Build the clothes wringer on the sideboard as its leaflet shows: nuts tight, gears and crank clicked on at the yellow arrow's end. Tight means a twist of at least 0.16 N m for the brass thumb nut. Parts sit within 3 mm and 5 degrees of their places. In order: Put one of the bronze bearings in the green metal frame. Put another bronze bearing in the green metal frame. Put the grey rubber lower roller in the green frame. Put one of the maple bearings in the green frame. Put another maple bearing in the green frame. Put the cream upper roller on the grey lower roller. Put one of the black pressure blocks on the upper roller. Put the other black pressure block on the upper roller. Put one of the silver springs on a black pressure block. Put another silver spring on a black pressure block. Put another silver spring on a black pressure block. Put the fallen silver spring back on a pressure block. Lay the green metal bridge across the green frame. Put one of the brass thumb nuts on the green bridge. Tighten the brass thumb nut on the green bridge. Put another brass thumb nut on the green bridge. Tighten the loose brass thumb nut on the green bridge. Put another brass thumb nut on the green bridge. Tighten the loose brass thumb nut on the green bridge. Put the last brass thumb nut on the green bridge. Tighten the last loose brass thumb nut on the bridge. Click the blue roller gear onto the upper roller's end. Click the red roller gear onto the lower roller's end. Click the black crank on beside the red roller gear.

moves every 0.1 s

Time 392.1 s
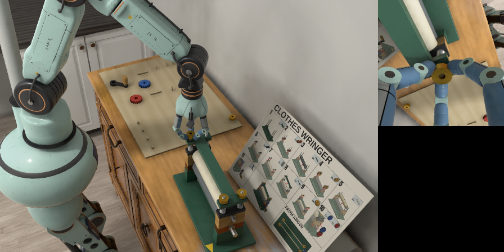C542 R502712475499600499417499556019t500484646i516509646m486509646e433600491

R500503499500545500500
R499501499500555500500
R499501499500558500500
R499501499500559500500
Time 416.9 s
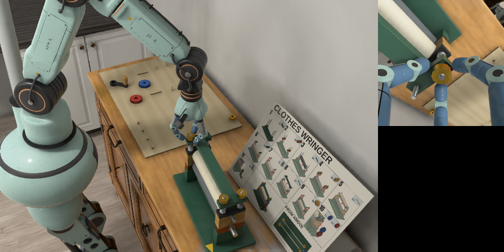C542 R502713474500600499430500571034t500475646i521513646m478512646e433600491

R500500500500469500500t500512500i490494500m510494500
R500500500500492500500m510494500
R500500500500503500500t500505498i493496497m507496497
R500500500500508500500t500510493i486492491m515492490
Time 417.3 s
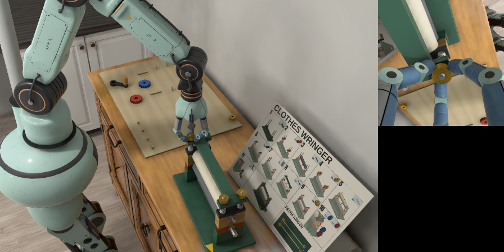C542 R502712474500600499414500552021t500482648i516509647m483510648e433600491

R500500500500525500500t500518489i478487484m523487483
R500499500500543500500t500520489i476487484m525485483
R500499500500552500500t500519490m523486484
R500499500500554500500i475488484
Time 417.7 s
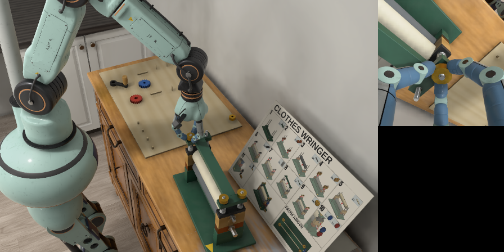C542 R502713475499600499454500589019t500483646i516508646m485508645e433601491

R500499500500554499500
R500499500500554499500
R500499501500553500500
R500499501500554500500
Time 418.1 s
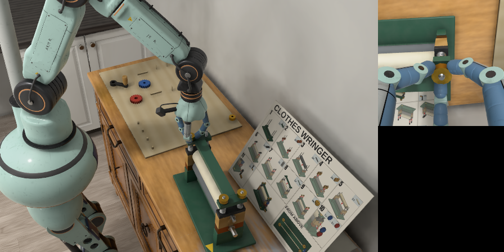C542 R502713475500600500533501594019t500483646i516508646m485508645e433601491

R500499500500553500500
R500499500500553500500
R500499500500553500500
R500499500500553499500
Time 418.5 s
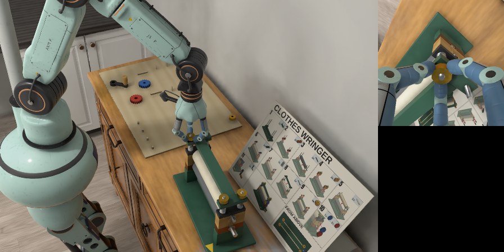C542 R502713475499600500591501542019t500483646i516507646m485509645e433601490

R501499500499554499500
R501499499499554500500i473492484m520483485
R501499497500554500500t500518490i473497485m518479485
R501499496500550499500i471500485m515477486
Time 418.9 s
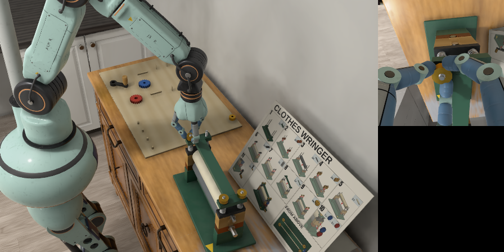C542 R502713475499600500593501463018t500484645i518499645m491514644e433601490

R501499497500531499500i469503485m512475487
Rt501518490i468505485m510474487
Rt501518490i468506485m510472486
Rt501518490i467507485m510471486
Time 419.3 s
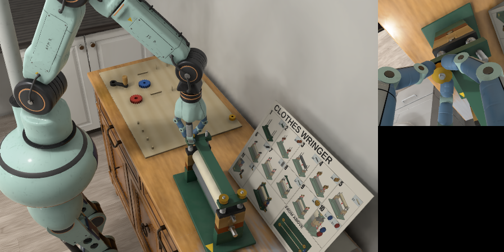C542 R502713474499600500580501440019t500483646i519498645m492514644e433601490

R501499497500502500500t501518490i467508485m509470485
R501499497500510500500t501519489i467509484m509469484
R501499497499516499500t501519489i466510484
R501499497499512499500t502519489i466510485
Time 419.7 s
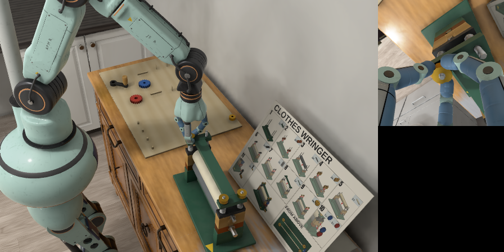C542 R502713474499600500571500430019t500483646i519497644m492514644e433601490

Rt502519489
Rt502519489
Rt502519489
Rt502515492i474509490m508476489
Rt501505498i491502498m504494498
Rt500499500i501500500m499500500
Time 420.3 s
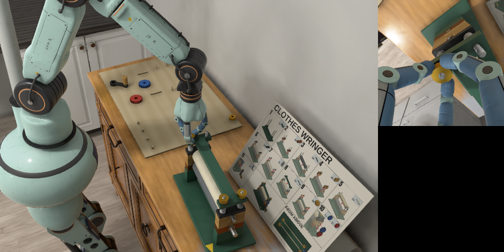C542 R502713474499600500570500428021t500482646i520496644m493515644e433601490

R502499497t500497500i502502500m497501500
Rt500495500i503504500m494502500
R502500499500501500500t500493500i506509501m488502502
Rt500493500i504514502m488500502
